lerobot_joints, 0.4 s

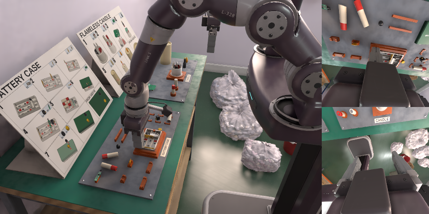R joints 29 -3 24 129 0 30 -29, 276 -308 999, 0 0 -100, 0 -100 0, 94. L joints -4 46 17 94 0 23 0, 472 159 843, 0 0 -100, -7 -100 0, 0. Torso joints 723. Camera 295 755 1418, 14 -80 -58, -98 -18 0
{"right_j1.pos": 29.1, "right_j2.pos": -3.2, "right_j3.pos": 24.5, "right_j4.pos": 129.0, "right_j5.pos": 0.1, "right_j6.pos": 29.8, "right_j7.pos": -29.1, "right_grip.pos": 100, "left_j1.pos": -4.2, "left_j2.pos": 45.7, "left_j3.pos": 16.7, "left_j4.pos": 93.9, "left_j5.pos": -0.4, "left_j6.pos": 23.5, "left_j7.pos": 0.5, "left_grip.pos": 0, "t1.pos": 723.2}

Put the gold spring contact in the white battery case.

{"right_j1.pos": 29.1, "right_j2.pos": -3.2, "right_j3.pos": 24.5, "right_j4.pos": 128.9, "right_j5.pos": 0.1, "right_j6.pos": 29.8, "right_j7.pos": -29.1, "right_grip.pos": 100, "left_j1.pos": -4.3, "left_j2.pos": 45.7, "left_j3.pos": 16.7, "left_j4.pos": 93.9, "left_j5.pos": -0.4, "left_j6.pos": 23.5, "left_j7.pos": 0.6, "left_grip.pos": 16, "t1.pos": 723.2}
